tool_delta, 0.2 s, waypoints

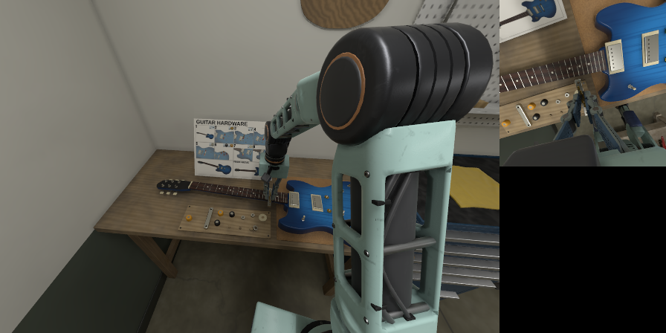R 80 546 442, 0 100 0, 99 0 -14, 11. Base. Head 15 42. Camera 687, 0 67 74, 100 0 0

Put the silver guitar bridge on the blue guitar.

R510544501499500501495 B500500500
